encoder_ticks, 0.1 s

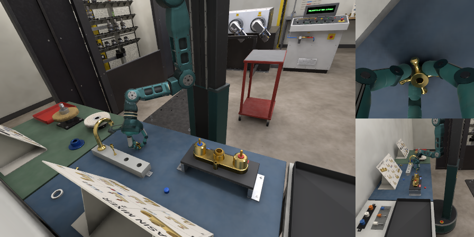R joints 19 -11 102 34 -69 118, 357 -35 15, 0 0 -100, -81 -59 0, 20, tips 0 -14 150, 18 10 152, -17 10 152. Torso joints 845. Base. Camera 587 621 568, -51 -67 -54, -75 65 -10
2266,1926,3204,2440,1259,3393,20,0,-14,150,18,10,152,-17,10,152,845,0,0,2048

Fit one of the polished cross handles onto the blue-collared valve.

2267,1925,3205,2441,1259,3393,4,0,-12,149,7,4,147,-7,4,147,845,0,0,2048
